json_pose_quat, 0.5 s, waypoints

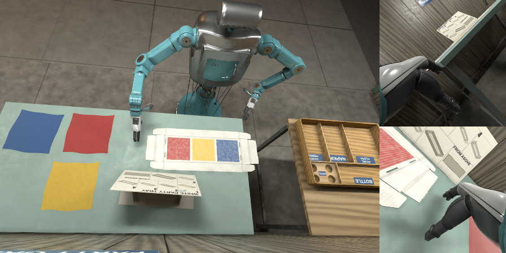R 522 -496 845, 0 0 -100, 100 -6 0, 96, tips 15 -12 123, 21 106 124, 4 106 125. L 303 250 755, 49 -20 -85, -79 32 -53, 96, tips 15 12 123, 21 -106 124, 4 -106 125. Base. Camera 1043 -329 2076, -42 11 -90, 0 99 13
{"right": {"position": [0.522, -0.496, 0.845], "rotation": [0.001, -0.728, -0.686, -0.001], "gripper": 0.096, "thumb": [0.015, -0.012, 0.123], "index": [0.021, 0.106, 0.124], "middle": [0.004, 0.106, 0.125]}, "left": {"position": [0.303, 0.250, 0.755], "rotation": [0.154, -0.537, 0.798, -0.227], "gripper": 0.096, "thumb": [0.015, 0.012, 0.123], "index": [0.021, -0.106, 0.124], "middle": [0.004, -0.106, 0.125]}, "base": [0.000, 0.000, 0.000]}

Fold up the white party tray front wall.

{"right": {"position": [0.522, -0.496, 0.846], "rotation": [0.001, -0.728, -0.686, 0.000]}, "left": {"position": [0.303, 0.251, 0.755], "rotation": [0.153, -0.537, 0.798, -0.228]}, "base": [0.083, 0.047, 0.000]}
